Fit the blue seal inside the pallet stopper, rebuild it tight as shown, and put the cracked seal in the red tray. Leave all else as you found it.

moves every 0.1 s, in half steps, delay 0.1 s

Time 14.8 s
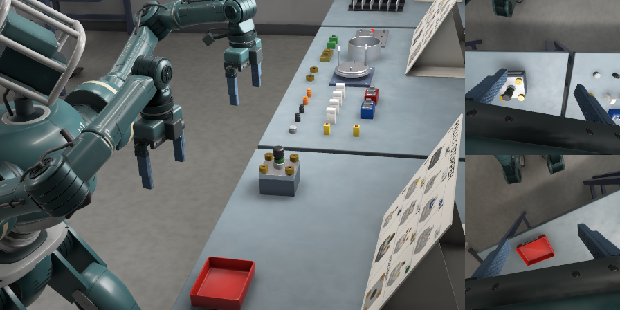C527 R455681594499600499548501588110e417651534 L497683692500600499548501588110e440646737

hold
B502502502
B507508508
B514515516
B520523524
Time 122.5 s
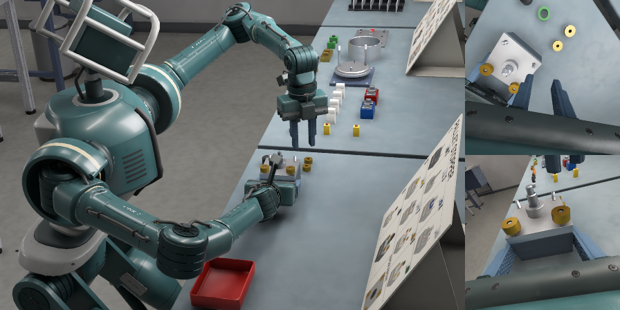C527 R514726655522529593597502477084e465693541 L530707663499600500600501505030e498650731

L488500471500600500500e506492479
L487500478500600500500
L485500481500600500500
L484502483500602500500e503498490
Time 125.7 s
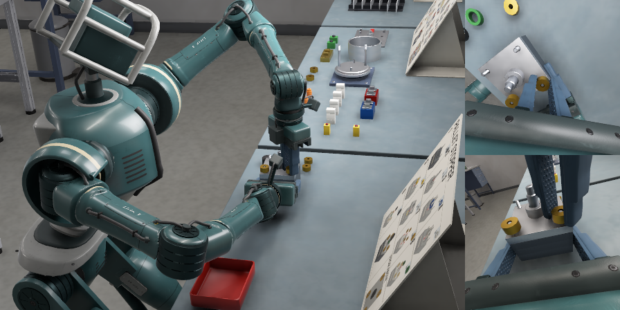C527 R514726655522529593597502477084e465693541 L522716651499600500566501425020e498643720

L499500497500386500500e501500498
L501500498500388500500e501502498
L501500498500386500500e501500498
L501500498500386500500e500500500
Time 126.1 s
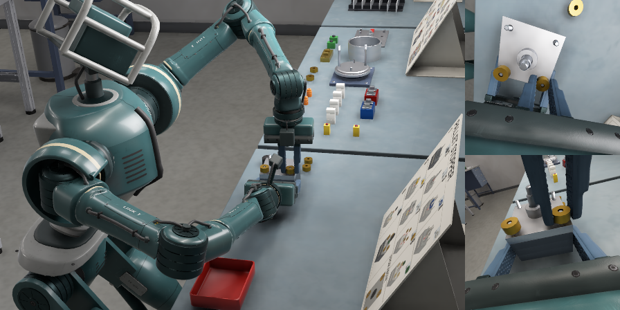C527 R514726655522529593597502477084e465693541 L521716651499600500600501503020e498642720

L501500498500384500500e500500500
L501500498500386500500e500502500
L501500498500386500500e502500501
L501500498500386500500e502500501
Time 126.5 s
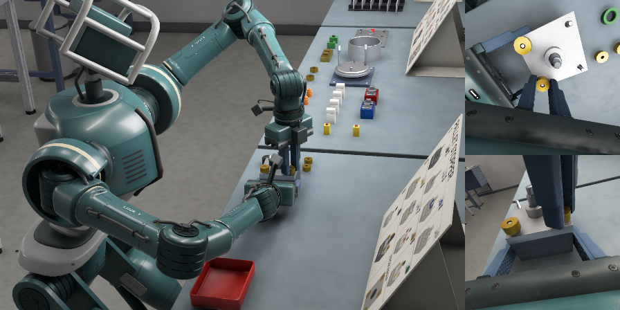C527 R514726655522529593597502477084e465693541 L520716652499600499562501578020e498642720

L500500500500384500500e499500502
L500500500500386500500e499500502
L500500500500388500500e500500500
L500500500500386500500e500500500
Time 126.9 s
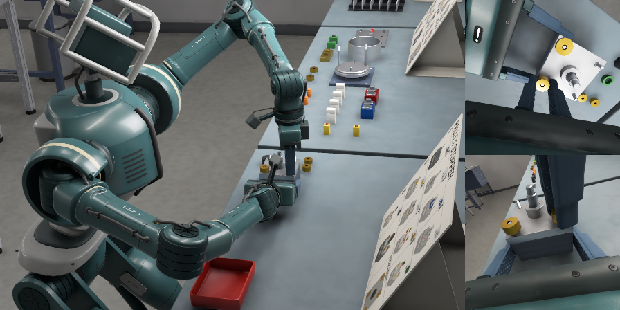C527 R514726655522529593597502477084e465693541 L520716651500600499480501598020e498642720

L502500501501386498500e500500500
L502500501501386498500e500500500
L502500501500386500500e500500500
L500500500500390500500e500500500
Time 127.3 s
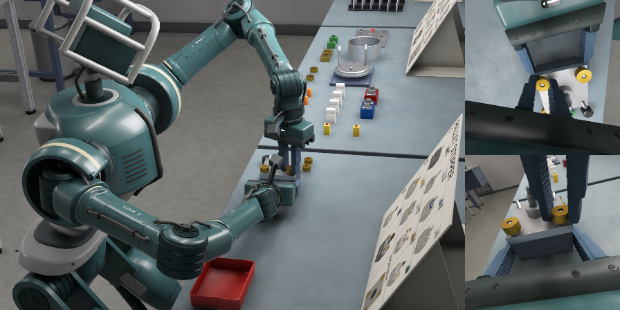C527 R514726655522529593597502477084e465693541 L520716650501600500412501547020e498642720

L500500500500410500500e500500500
L500500500500436500500
L500500500500466500500e500500500
hold
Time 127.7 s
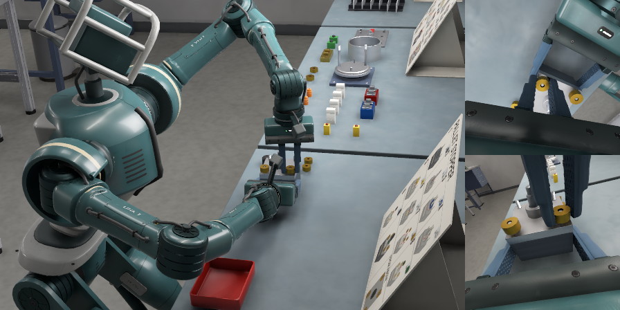C527 R514726655522529593597502477084e465693541 L520716650501600500400501499020e498642720

L500500500500498500500
hold
hold
L500500500500500500515
L500500500500500500508
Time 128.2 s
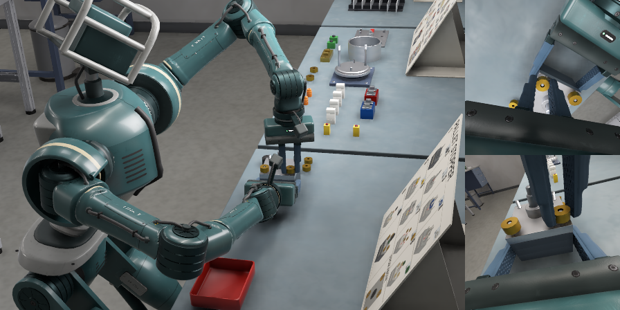C527 R514726655522529593597502477084e465693541 L520716650501600500400501498023e498642720

hold
hold
L500500500500504500500
L500500500500524500500
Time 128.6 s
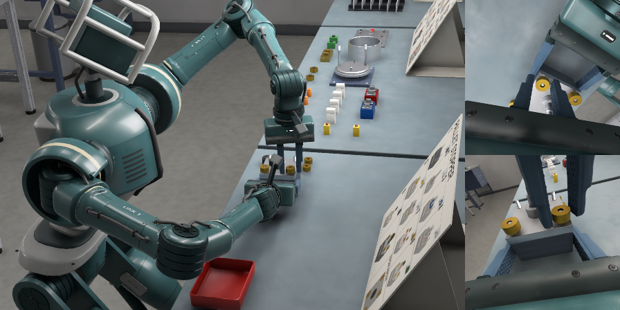C527 R514726655522529593597502477084e465693541 L520716650501600500400501499028e498642720

L500500500500550500500
L500500500500580500500
L500500500500602500500e511524510
L500500500500612500500
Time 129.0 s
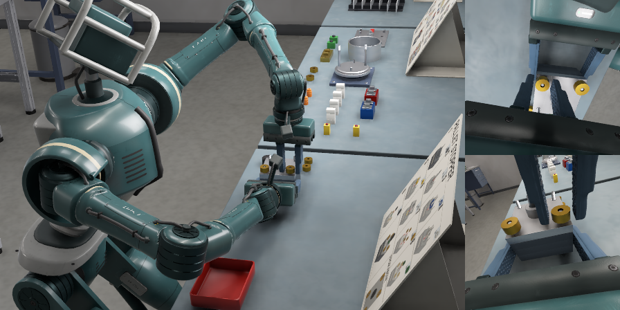C527 R514726655522529593597502477084e465693541 L520716650501600500415501553028e500646721

L499500502500614500500
L500500500500616500500e510524507
L500500500500614500500
L500500500500614500500e502508501
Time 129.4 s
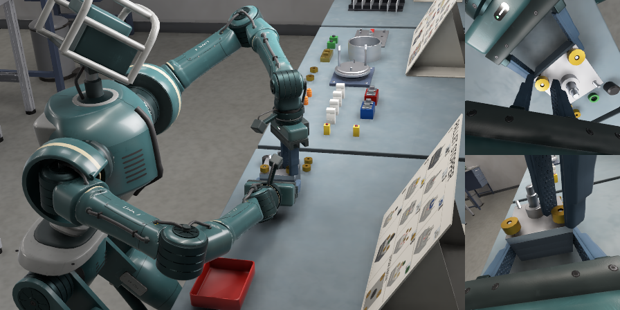C527 R514726655522529593597502477084e465693541 L520716651500600499486501599028e502650723

L498500499500614500500
L498500499500614500500
L500500500500616500500e498494499
L500500500500614500500
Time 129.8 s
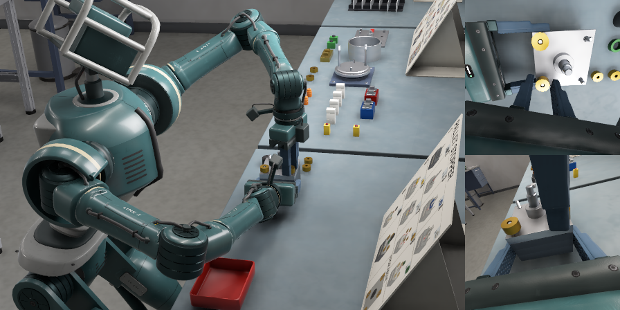C527 R514726655522529593597502477084e465693541 L520716652499600499567501574028e502651723

L500500500500614500500e500498500
L502502501500612500500
L500500500500614500500
L500500500500614500500e496492498
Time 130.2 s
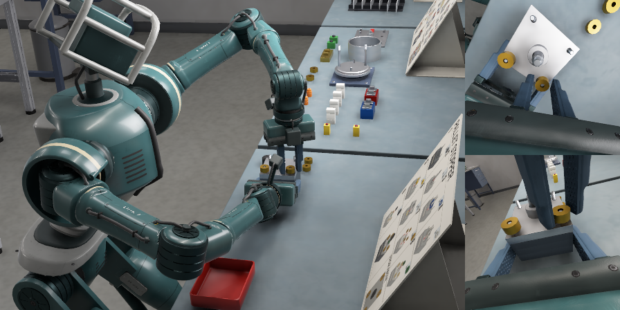C527 R514726655522529593597502477084e465693541 L521716651498600500600502497028e502652723

L500500500500614500500
L499498497501614498500
L500500500500614500500e500498500
L500500500500614500500
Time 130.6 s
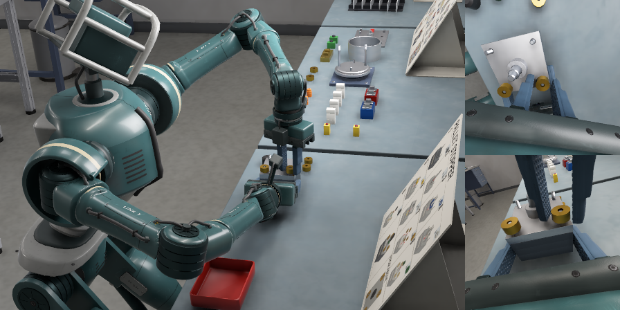C527 R514726655522529593597502477084e465693541 L521716651499600501562502421028e502651723

L500500500498614499500e497496501
L500500500500614500500
L500500500500610500500
L500502500500590500500e498494499
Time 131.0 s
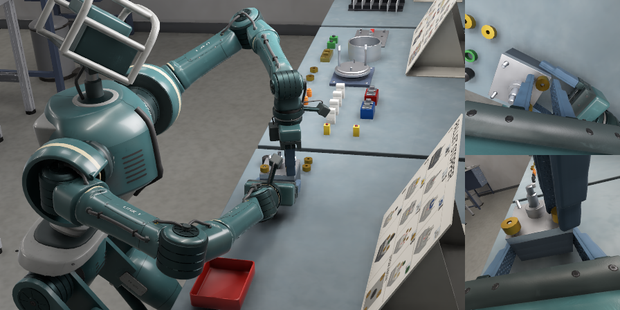C527 R514726655522529593597502477084e465693541 L521716650500600501480501402028e502651723

L499500502500564500500
L500498500500534500500
L500500500500512500472
L500500500
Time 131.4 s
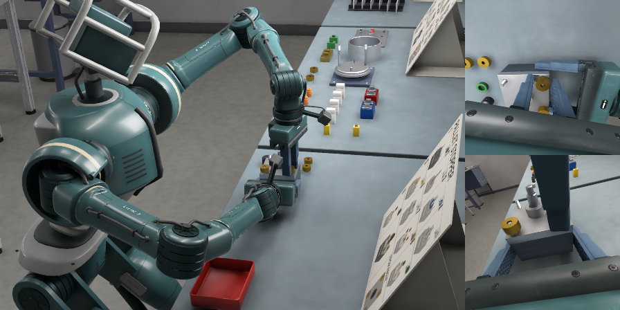C527 R514726655522529593597502477084e465693541 L521716650500600501451501413025e502650723

hold
hold
L500500500500496500500
L500500500500476500500
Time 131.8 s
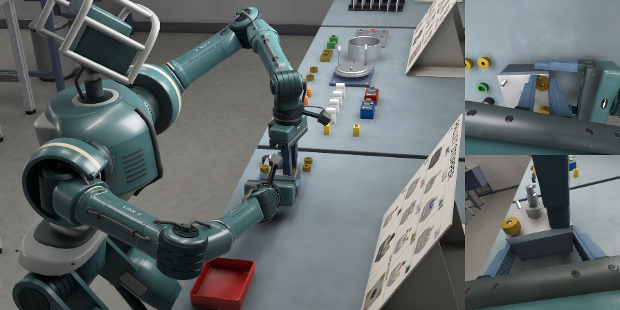C527 R514726655522529593597502477084e465693541 L521716650500600501452501412020e502650723

L500500500500450500500
L500500500500420500500
L500500500500398500500
L500500500500388500500
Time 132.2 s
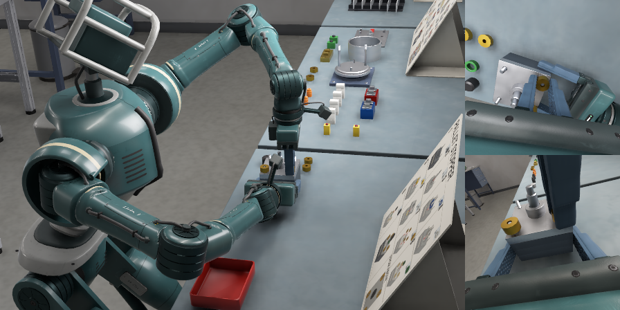C527 R514726655522529593597502477084e465693541 L521716650500600501507501400020e500646722

L500498500500384500500
L500498500500384500500e490480493
L500498500500386500500e494490495
L500498500500386500500e498496499
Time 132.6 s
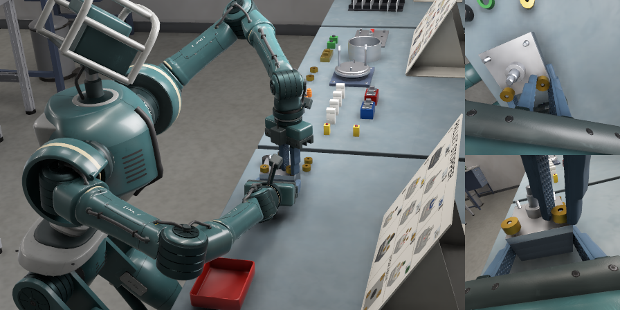C527 R514726655522529593597502477084e465693541 L521716651499600500581501441020e498642720

L500498500500386500500e500498500
L500498500500386500500e500500500
L500500500500386500500e500500500
L499500502500386500500e500500500
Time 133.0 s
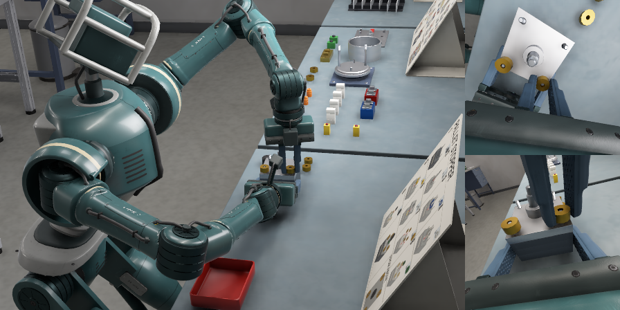C527 R514726655522529593597502477084e465693541 L521716651499600499597501525020e498642720

L499500502500386500500e500500500
L499498502500386500500e500500500
L500498500500386500500e500500500
L498498499500386500500e500500500
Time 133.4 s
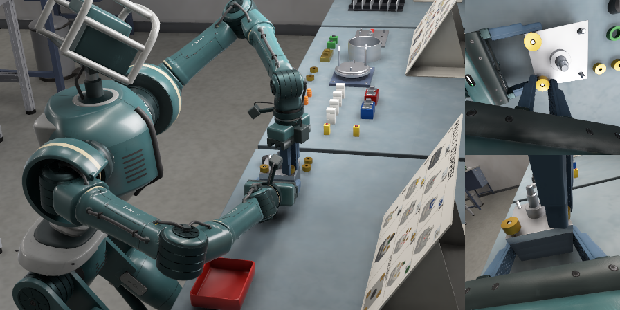C527 R514726655522529593597502477084e465693541 L520716652500600499544501590020e498642720

L498498499500386500500e500500500
L498498499500386500500e500500500
L498498499500386500500e500500500
L498498499500384500500e500500500
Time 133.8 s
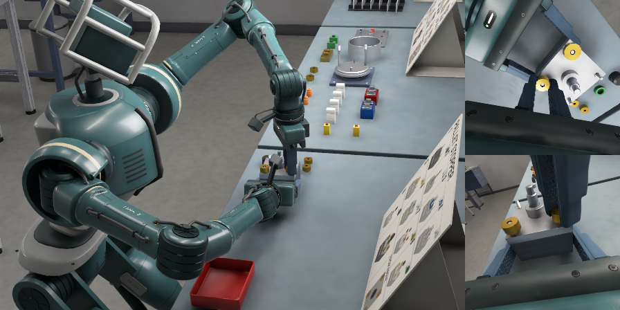C527 R514726655522529593597502477084e465693541 L520716651501600499459501591020e498642720

L499498497500384500500e500500500
L499498497500386500500e500500500
L501498498500392500500e500498500
L500498500500410500500e497498501
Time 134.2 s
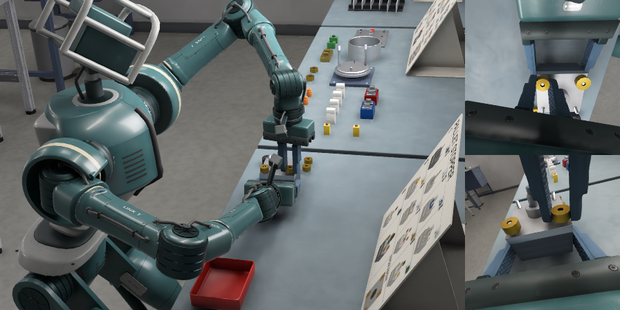C527 R514726655522529593597502477084e465693541 L520716650501600500404501528020e498642720

L500498500500436500500
L500498500500464500500e499498502
hold
hold
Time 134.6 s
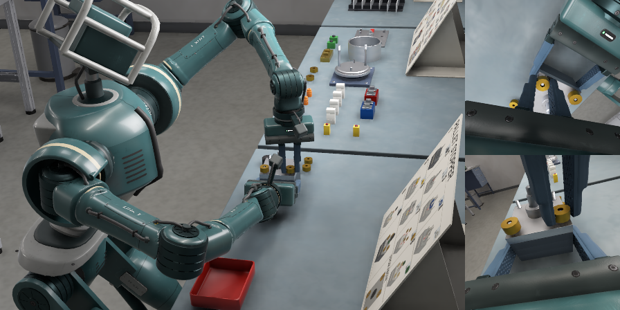C527 R514726655522529593597502477084e465693541 L520716650501600501400501498020e498642720

hold
L500498500498500499514
L500498500498500499508
L500498500500500500500
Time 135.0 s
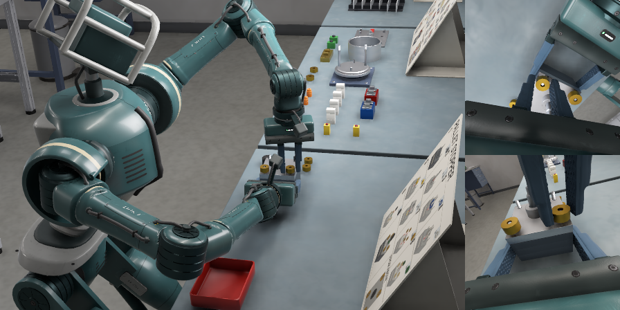C527 R514726655522529593597502477084e464693541 L520716650501600500400501498028e498642720

hold
L498500499500514500500
L498500499500536500500
L500502500500564500500
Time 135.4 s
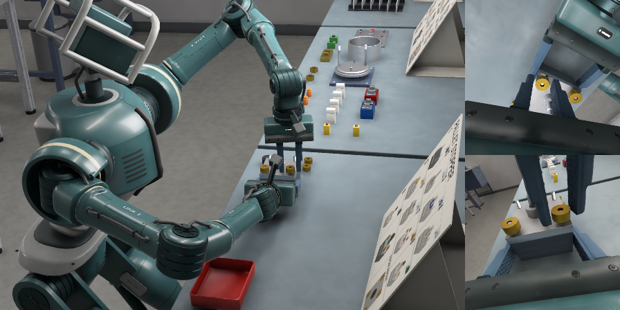C527 R514726655522529593597502477084e465693541 L520716650501600500401501511028e498642720

L502502501500592500500e511524505
L500500500500610500500
L501500498500614500500
L500500500500614500500e512524504
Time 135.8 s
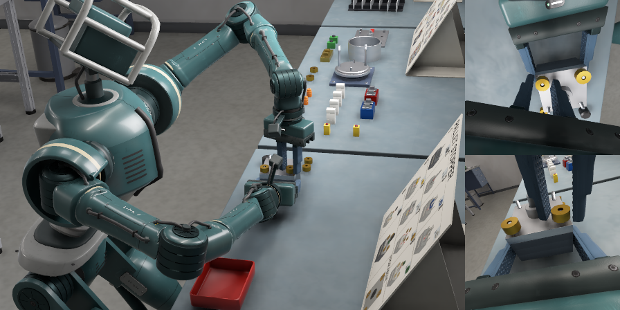C527 R514726655522529593597502477084e465693541 L520716651501600499437501578028e500647722

L500502500500614500500
L500502500500614500500
L500500500500614500500e503502499
L500500500500614500500
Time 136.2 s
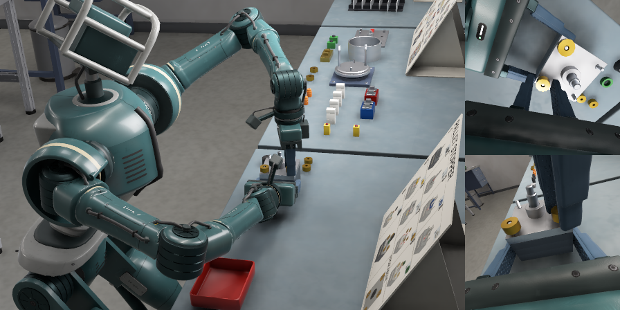C527 R514726655522529593597502477084e465693541 L520716651500600499518501598028e502650723

L500500500501616498500e500500500
L500500500501614498500
L500500500500614500500
L500500500500614500500e496494498
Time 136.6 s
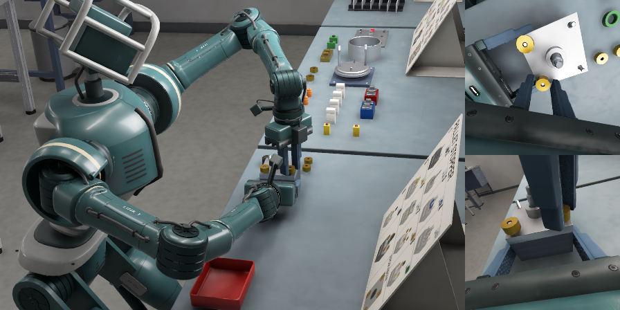C527 R514726655522529593597502477084e465693541 L521716651499600499587501549028e502651723

L500500500500614500500
L498498499500614500500e501498498
L499500502500614500500
L500500500501612498500
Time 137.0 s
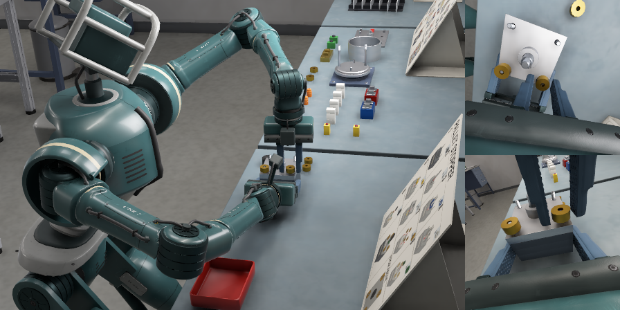C527 R514726655522529593597502477084e465693541 L521716651499600500593501465028e502651723

L502502501501614498500e497494496
L500500500500614500500
L500498500500614500500e500500500
L500500500500614500500e498496499
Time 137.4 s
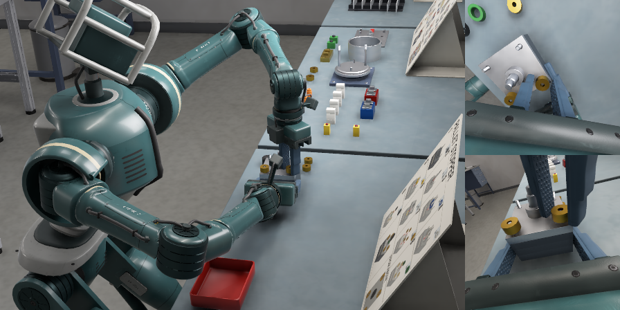C527 R514726655522529593597502477084e465693541 L521716650499600501533501406028e502651723

L500500500500616500500
L500500500500602500500e500500500
L500500500500578500500e496492498
L500500500500550500500
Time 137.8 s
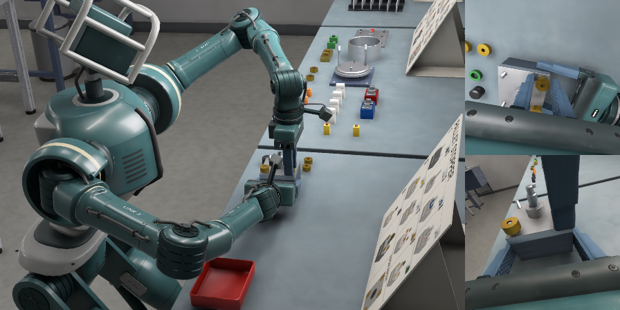C527 R514726655522529593597502477084e465693541 L521716650500600501460501408028e502650723

hold
L500500500500504500472
hold
hold
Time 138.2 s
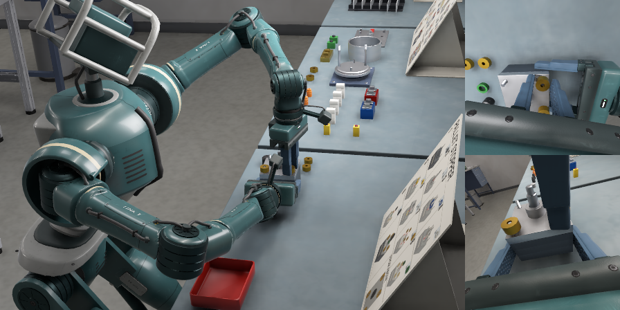C527 R514726655522529593597502477084e465693541 L521716650500600501451501413021e502650723

hold
L500500500500486500500
L500500500500462500500
L500500500500434500500
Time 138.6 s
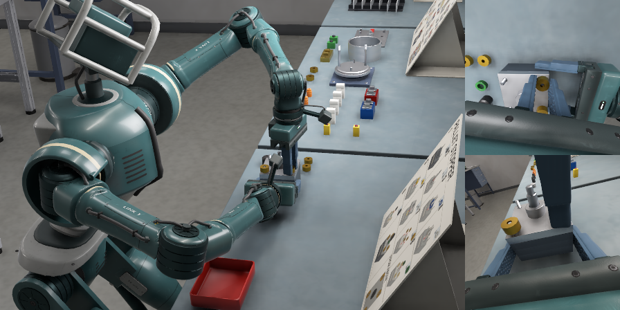C527 R514726655522529593597502477084e465693541 L521716650500600501464501407020e501649722

L500500500500408500500
L500500500500394500500
L500500500500388500500e492480494
L500500500500386500500
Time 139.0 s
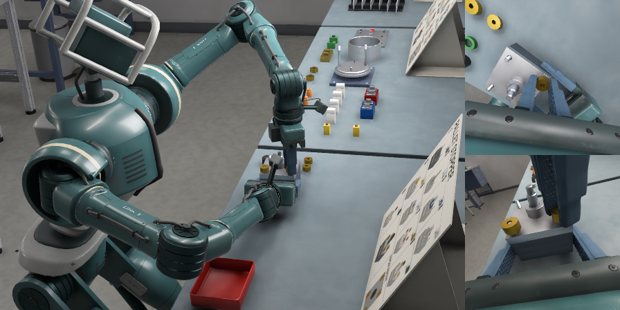C527 R514726655522529593597502477084e465693541 L521716650499600501539501408020e499644721

L501500498500384500500e493484492
L501500498500386500500e497494496
L500500500500386500500e498498499
L500500500500386500500e500500500
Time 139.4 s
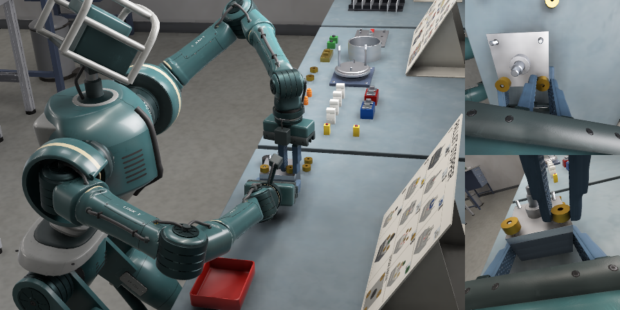C527 R514726655522529593597502477084e465693541 L521716651499600500596501471020e498642720

L500500500500386500500e500500500
L501500498500386500500e500500500
L501500498500388500500e500502500
L501500498500386500500e500500500
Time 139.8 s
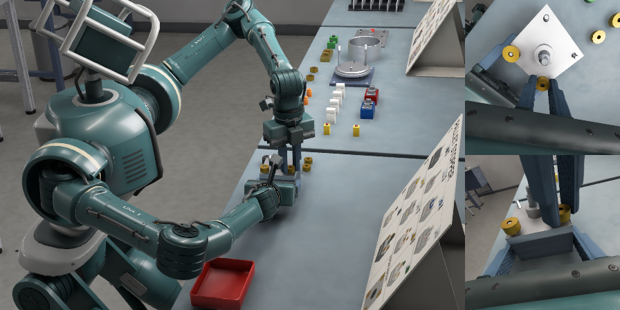C527 R514726655522529593597502477084e465693541 L521716652499600499584501555020e498642720

L500500500500386500500e500500500
L500500500500386500500e500500500
L500500500500386500500e500500500
L500500500500386500500e500498500
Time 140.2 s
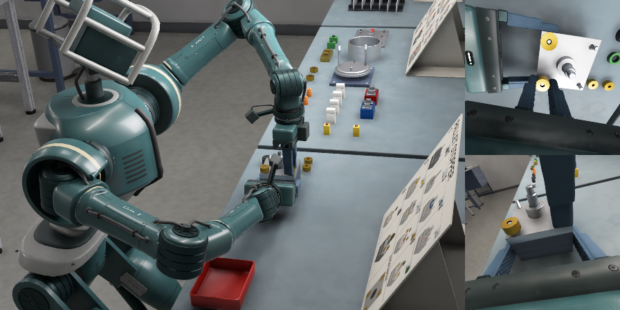C527 R514726655522529593597502477084e465693541 L520716651500600499513501599020e498642720

L500500500500386500500e499498502
L500500500500386500500e499500502
L499500502500386500500e499500502
L500500500500384500500e499500502
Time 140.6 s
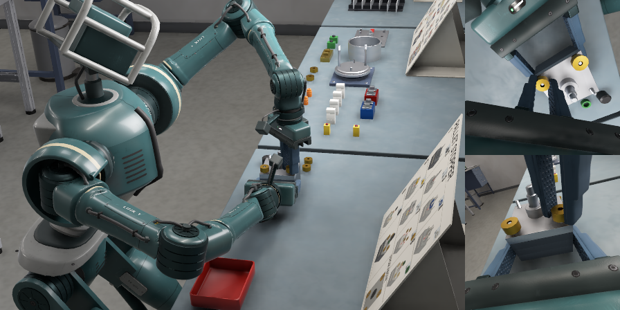C527 R514726655522529593597502477084e465693541 L520716651501600499432501573020e498642720

L500500500500386500500e500500500
L500500500500400500500e500500500
L500500500500422500500e502500501
L500500500500450500500
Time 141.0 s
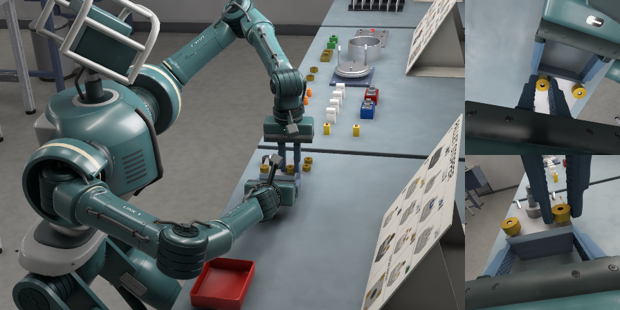C527 R514726655522529593597502477084e465693541 L520716650501600500400501507020e498642720

hold
L500500500500496500500
hold
hold
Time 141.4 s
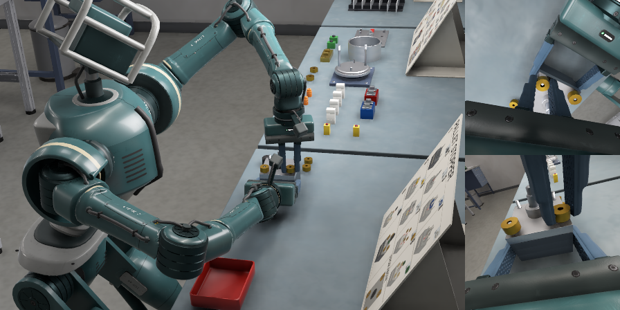C527 R514726655522529593597502477084e465693541 L520716650501600500400501498020e498641720

L500500500500500500515
L500500500500500500508
hold
hold
L500500500500514500500
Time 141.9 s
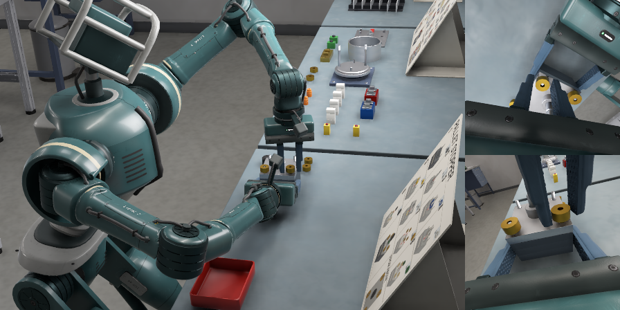C527 R514726655522529593597502477084e465693541 L520716650501600500400501498028e498641720

L500500500500536500500e506514505
L500500500500564500500
L500500500500592500500
L500500500500608500500e510524507
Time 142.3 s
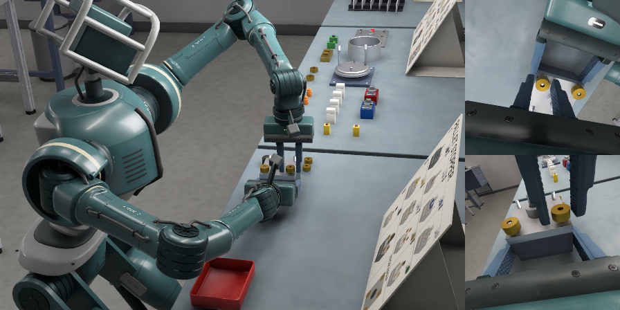C527 R514726655522529593597502477084e465693541 L520716650501600500406501535028e499645721

L500500500500612500500
L500500500500614500500
L498500499500614500500e511524505
L500500500500614500500
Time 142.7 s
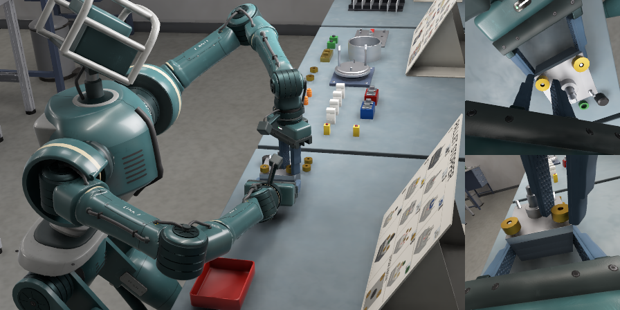C527 R514726655522529593597502477084e465693541 L520716651501600499465501594028e501650723

L500500500500616500500e502502501
L500500500500614500500
L498500499500614500500e499498497
L500500500500614500500
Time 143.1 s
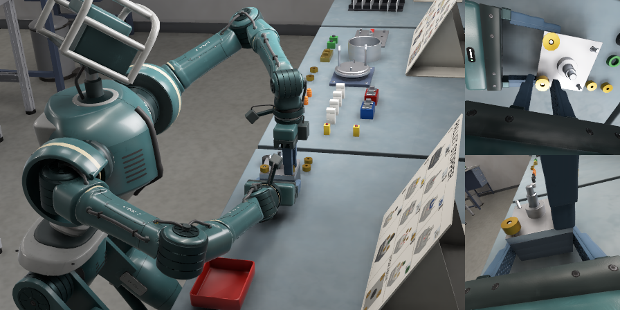C527 R514726655522529593597502477084e465693541 L520716652500600499549501587028e502650723

L500500500500614500500
L499500502500614500500e498494499
L499500502501614498500
L498500499501614498500e500498500
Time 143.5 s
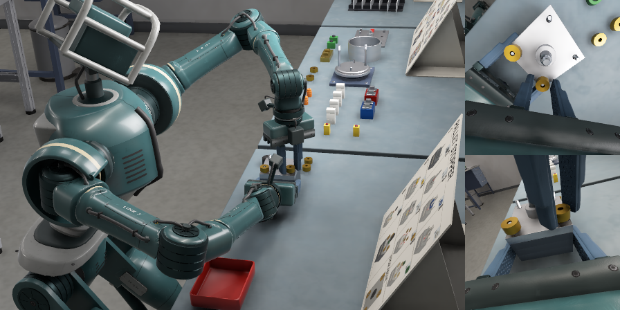C527 R514726655522529593597502477084e465693541 L521716652499600499598501518028e502650723

L500502500500614500500e499500497
L501500498500614500500
L501498498500614500500e499498497
L500500500500614500500
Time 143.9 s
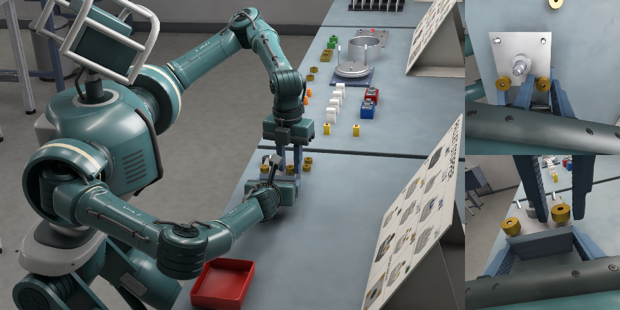C527 R514726655522529593597502477084e465693541 L521716651499600500577501437028e502650723

L500500500500614500500e502500501
L500500500500614500500e498496499
L501500498500614500500
L500500500500602500500e500500500
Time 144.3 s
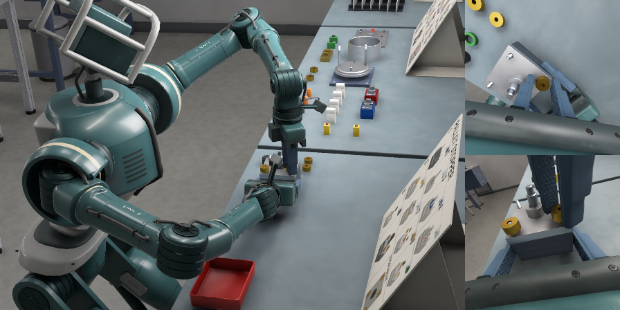C527 R514726655522529593597502477084e465693541 L521716650500600501501501400028e502651723

L500500500500578500500e498492499
L498500499500548500500
L500500500500520500500
L500500500500504500472
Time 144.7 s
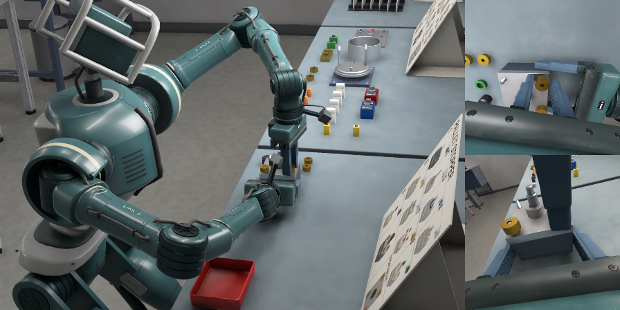C527 R514726655522529593597502477084e465693541 L521716650500600501452501412028e502650723

hold
hold
hold
L500500500500488500500
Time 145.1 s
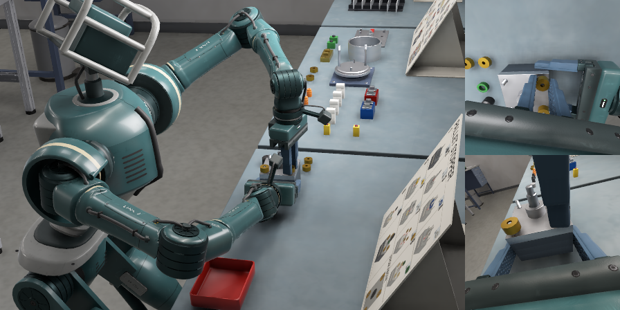C527 R514726655522529593597502477084e465693541 L521716650500600501452501412020e502650723

L500500500500464500500
L500500500500434500500
L500500500500408500500
L500500500500392500500
